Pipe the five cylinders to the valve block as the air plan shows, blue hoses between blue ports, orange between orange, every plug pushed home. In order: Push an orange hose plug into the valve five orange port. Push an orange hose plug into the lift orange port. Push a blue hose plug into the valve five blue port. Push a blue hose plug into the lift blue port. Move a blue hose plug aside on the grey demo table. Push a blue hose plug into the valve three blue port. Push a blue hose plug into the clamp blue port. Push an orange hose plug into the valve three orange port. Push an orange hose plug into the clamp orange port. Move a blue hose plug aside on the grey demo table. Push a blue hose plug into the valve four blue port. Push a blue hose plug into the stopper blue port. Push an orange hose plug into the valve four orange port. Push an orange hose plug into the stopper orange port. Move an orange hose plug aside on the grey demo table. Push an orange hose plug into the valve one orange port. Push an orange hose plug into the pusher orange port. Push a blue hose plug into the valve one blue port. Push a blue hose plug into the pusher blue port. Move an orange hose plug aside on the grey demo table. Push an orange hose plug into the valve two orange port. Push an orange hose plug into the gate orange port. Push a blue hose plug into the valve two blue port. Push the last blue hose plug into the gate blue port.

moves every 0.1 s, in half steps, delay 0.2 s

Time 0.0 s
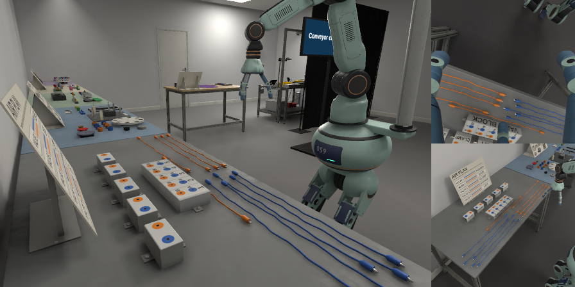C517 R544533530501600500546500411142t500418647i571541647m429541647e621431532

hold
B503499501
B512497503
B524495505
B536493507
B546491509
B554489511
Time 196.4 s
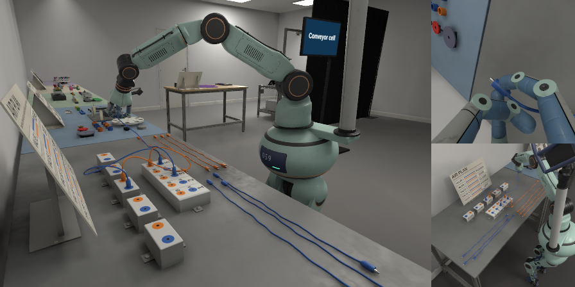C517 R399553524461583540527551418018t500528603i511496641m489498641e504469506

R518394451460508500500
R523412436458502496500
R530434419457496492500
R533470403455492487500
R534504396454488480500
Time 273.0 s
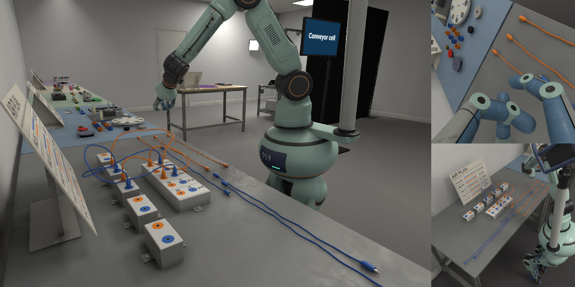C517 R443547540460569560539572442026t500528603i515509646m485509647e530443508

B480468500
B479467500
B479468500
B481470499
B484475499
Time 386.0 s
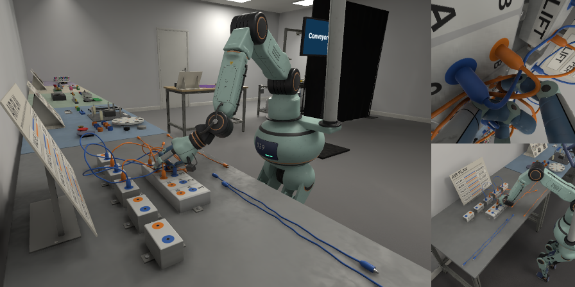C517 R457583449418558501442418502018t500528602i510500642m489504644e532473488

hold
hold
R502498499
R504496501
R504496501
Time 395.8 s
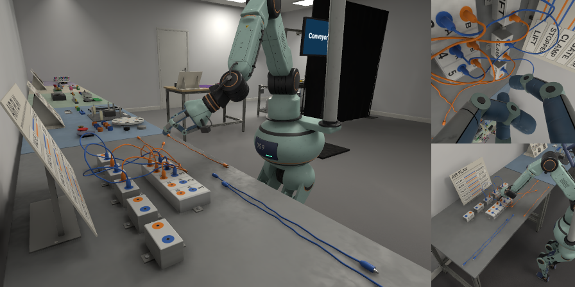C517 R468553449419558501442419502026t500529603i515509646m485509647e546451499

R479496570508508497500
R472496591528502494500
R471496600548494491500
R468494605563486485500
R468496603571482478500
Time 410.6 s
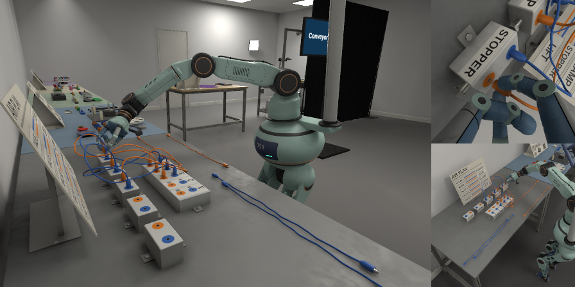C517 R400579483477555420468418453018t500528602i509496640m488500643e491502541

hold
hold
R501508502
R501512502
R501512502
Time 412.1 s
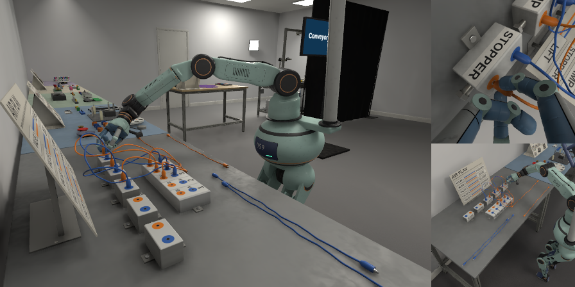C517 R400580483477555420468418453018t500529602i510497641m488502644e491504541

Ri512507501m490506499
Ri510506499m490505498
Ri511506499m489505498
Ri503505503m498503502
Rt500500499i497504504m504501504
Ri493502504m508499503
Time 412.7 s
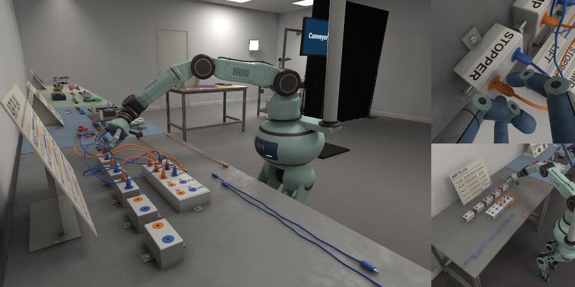C517 R400581483477555420468418453031t500529603i520503641m479507641e490504541

Ri494501502m505499502
Ri497501502
Rt500500501i498501501m501500501
hold
hold
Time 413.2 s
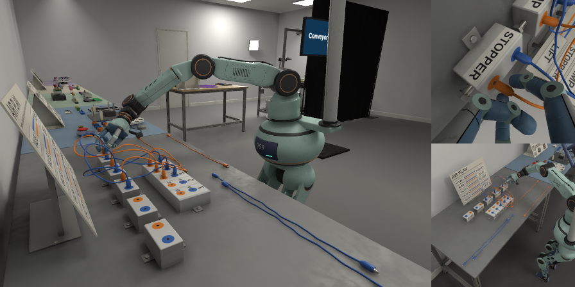C517 R400581483477555420468418453027t500529602i516508646m484508646e490504541

R501488504504496505500
R502480506505494509500
R501484504505496507500
hold
hold
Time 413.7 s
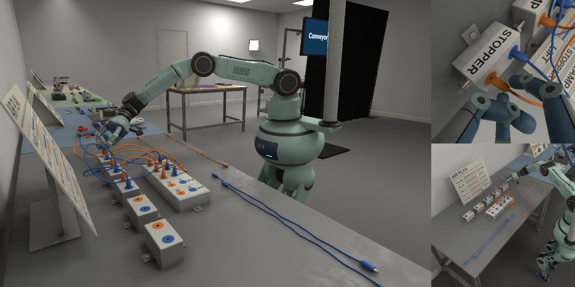C517 R401578484477556421473418450026t500529603i515509647m485508646e491501541

hold
Ri492495500m510495499
Ri480488487m520489487
Ri480488487m520489487
Ri480490486m510495495
Ri479494486m520492486
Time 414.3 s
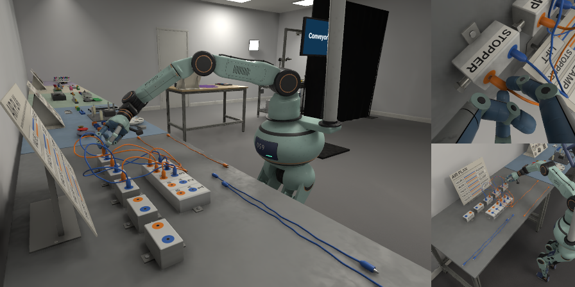C517 R400578483477557421473418449017t500529603i510505646m491505645e491501541

Ri478496486m521492485
Rt500500499m522492484
Rm521493485
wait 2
R499506498
R498508494
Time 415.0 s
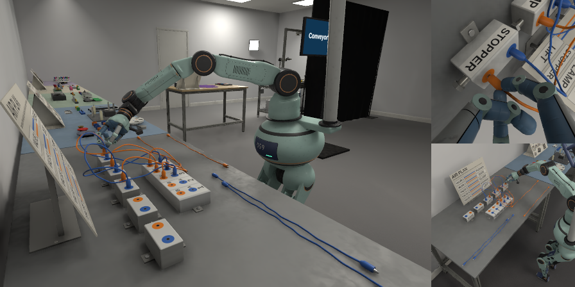C517 R400577483477556421473418449015t500529602i508501643m491500643e491500541

R501514496
R502522499
R501528502
R500532500
R501532497
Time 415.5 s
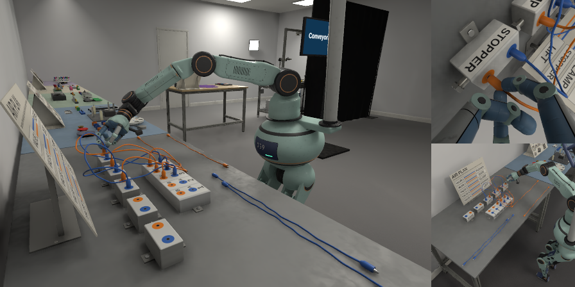C517 R400578483477556421474418450015t500529602i508502643m491502643e491501541

R501528497t500500499
R501514497
R501504497t500499500
R501504496t500500501
Ri479493486
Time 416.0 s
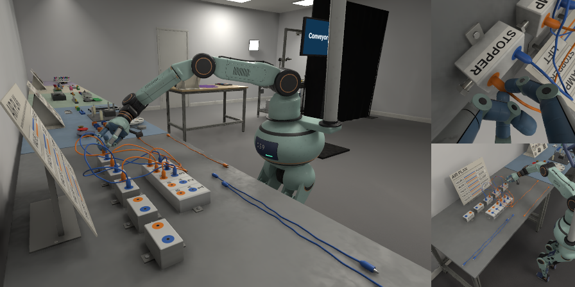C517 R400579483476556421474418450017t500529601i508506644m491505643e491503541

Ri479495487m522492486
hold
Ri497501497m506499496
Ri510506499m490505499
hold
Rt500500499i510505498m489504498
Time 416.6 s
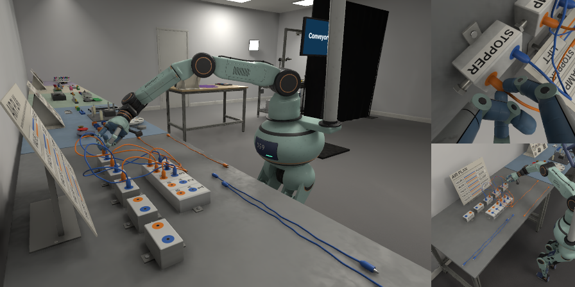C517 R400579483477556421474418449016t500528602i509504643m490503643e491502540

Ri505502501m494504501
Rt500499500i500500504m501502504
Rt500500501i496498503m506500503
Ri496499503m506499503
Rm503499502
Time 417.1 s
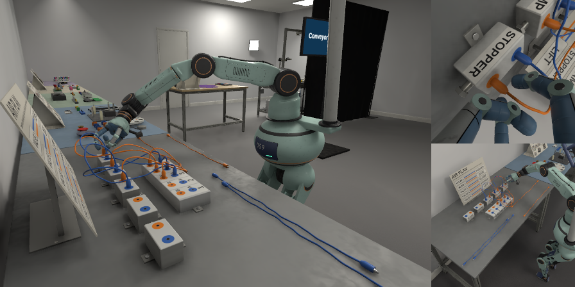C517 R400580483477557421473418449032t500528601i519510643m479509643e491503540

Rm501500502
hold
hold
R508480529
R516454554
R514422557
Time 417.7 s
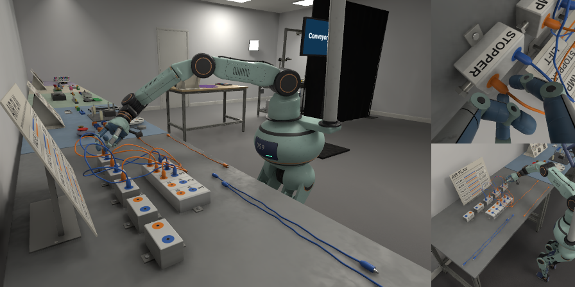C517 R400580483477557421473418449027t500529602i515509646m484509647e491503540

R510406539
R505404519
R502414506
R500450500
R499484498
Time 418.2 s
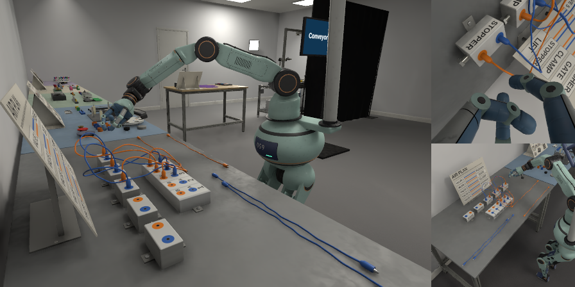C517 R403560494476557421473418449027t500529602i515509646m485509647e495485546

R499498498
hold
R502494499
R511468500499500498500
R526444501502504493500
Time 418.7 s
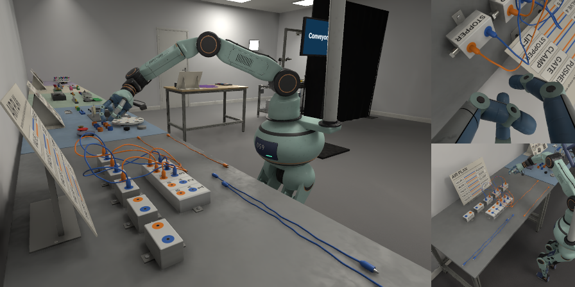C517 R403553494477557421473418449027t500529602i515509646m485509647e497481546

R561452499506518476500
R597474497513530459500
R614490497516536451500
R616498498517538449500
R616506498517536447500
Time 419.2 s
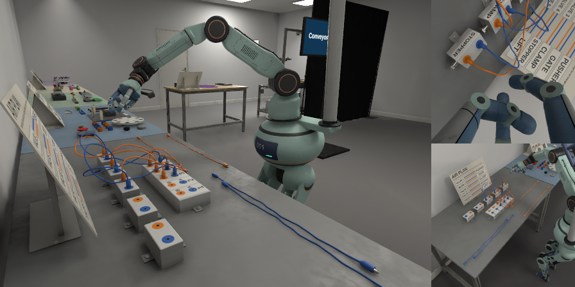C517 R416544493477564426454426451027t500529602i515509646m485509647e507464544

R616508498516536445500
R614508499517536447500
R614508497517536447500
R614510497517538447500
R614510497517538447500
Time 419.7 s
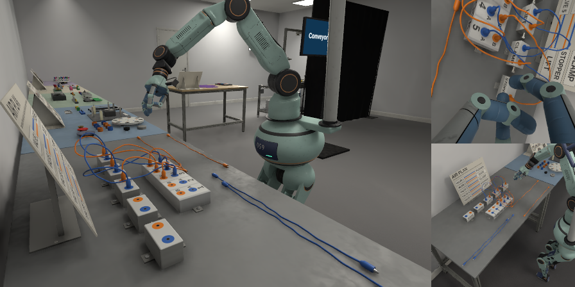C517 R448546493490581442412465467027t500529602i515509646m485509647e526446539

R614512499517536447500
R613518499516536445500
R610528498516538445500
R606542498516538445500
R596560499517536447500
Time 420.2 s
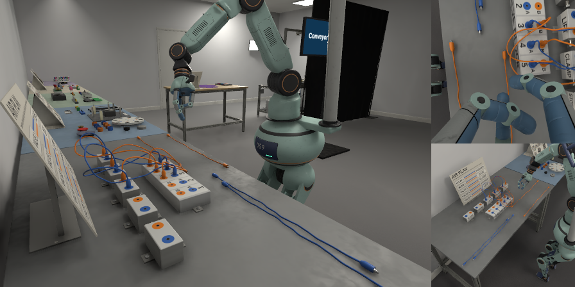C517 R479549492513588454401515500027t500529602i515509646m485509647e537439537

R581576500515536448500
R559588500514536450500
R541594502515534454500
R528588500512526462500
R522576501507518474500
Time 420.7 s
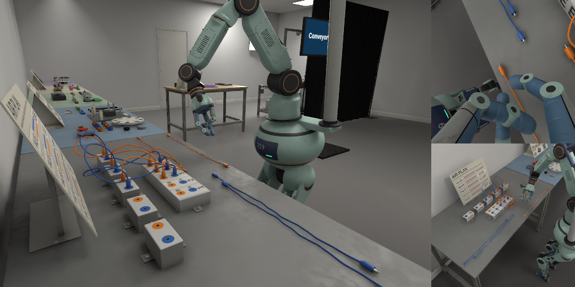C517 R504566491539581457425556536027t500529602i515509646m485509647e529445532

R517562500504510488500
R513548502
R507526502500502500500
R503508501
R500500500
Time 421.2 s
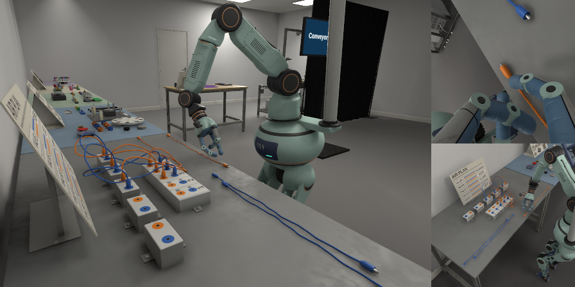C517 R509585491550574455445567550027t500529602i515509646m485509647e514459529

hold
R501500497
R513504489500510500500
R525510480500520500500
R530512476500526500500
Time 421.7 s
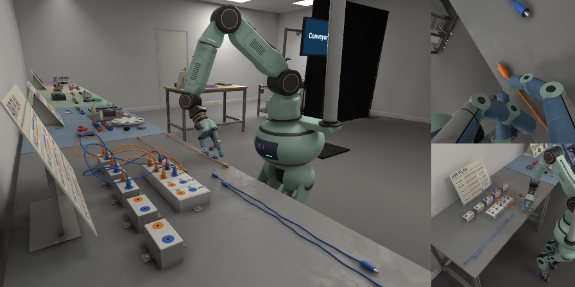C517 R510586491549574455445567550027t500529602i515509646m485509647e514460528

R526512478500524500500
R516518486500516500500
R505526496
R500528500
R500524500
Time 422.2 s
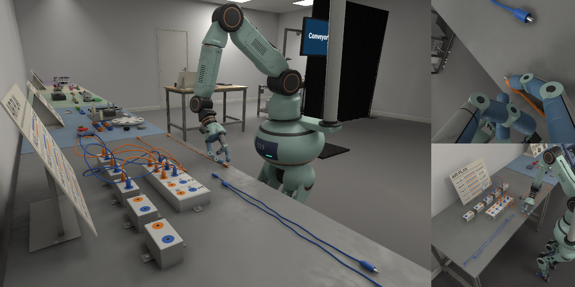C517 R516589485540574446456567560027t500529602i515509646m485509647e515460526

R501514502
Ri500502501m500503501
Ri500506503m499507502
Ri501509504m498511503
Ri501513504m497514504
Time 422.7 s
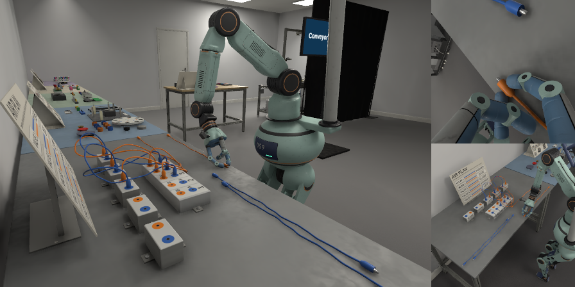C517 R516594485540574446456567559024t500529602i515505645m486505645e512463525

R502506499i502516504m497517504
Ri491504500m509504501
Ri478491487m521491487
hold
Ri482495488m518495488
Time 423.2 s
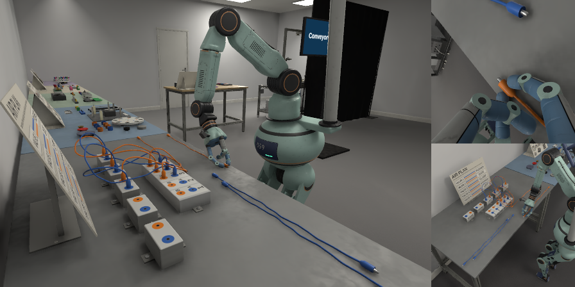C517 R516593485540574445456567559023t500529602i513507647m487507647e513463525

Ri482499490m516500491
Rm515502493
hold
Rt500500499
hold
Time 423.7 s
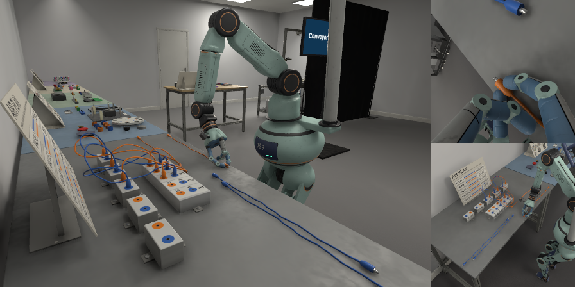C517 R516594485540574446456567560018t500529602i512502645m489501643e512464525

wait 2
Rt500500501i488497495m513497495
Ri481493487m520493486
hold
Rm519496487
Ri480497488m517500491
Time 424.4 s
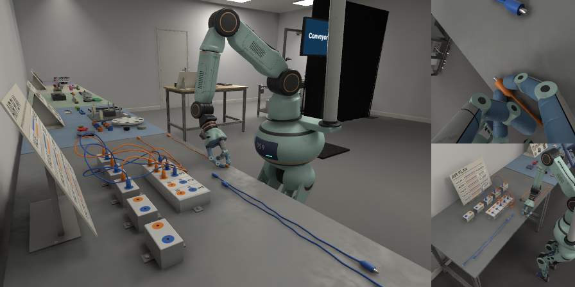C517 R516594485540574446456567560018t500529602i512502645m490500643e512464525

Rm517502492
Rt500500499i480497489m516502492
hold
hold
hold
